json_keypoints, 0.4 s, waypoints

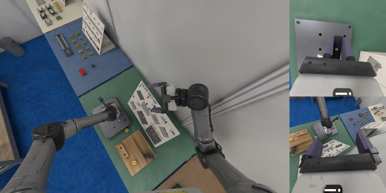R 391 -53 515, 22 85 -47, 85 6 52, 94. L 504 245 107, 58 28 -77, 43 -90 0, 24. Base. Camera 216 -4 990, 36 -3 -93, -8 -100 0
{"right": {"points": [364.3, -155.4, 571.6, 342.7, -56.7, 485.4, 439.9, -49.6, 544.4]}, "left": {"points": [434.7, 211.4, 199.4, 513.4, 224.9, 107.2, 494.5, 264.4, 107.2]}, "base": [0.0, 0.0, 0.000]}

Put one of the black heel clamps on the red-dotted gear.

{"right": {"points": [364.2, -155.6, 571.5, 342.5, -56.9, 485.3, 439.8, -49.8, 544.3]}, "left": {"points": [456.6, 219.2, 183.6, 527.7, 249.8, 91.4, 517.6, 267.0, 91.4]}, "base": [0.1, 0.0, 0.000]}
